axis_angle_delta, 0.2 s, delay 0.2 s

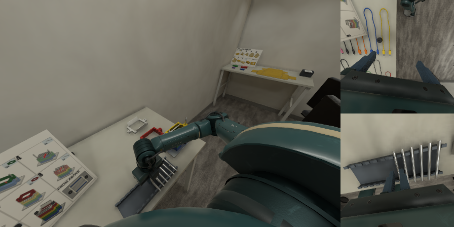R 330 -113 52, 0 0 -100, 21 -98 0, 14. L 131 459 227, 0 0 -100, -100 0 0, 110. Base. Head -36 37. Camera 99 -51 581, 64 -47 -61, -59 -81 0

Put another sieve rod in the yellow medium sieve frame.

right position: -0.1 -0.3 -1.8; rotation: 0.43 0.57 -0.70 0.7
base: 0.0 0.0 0.0
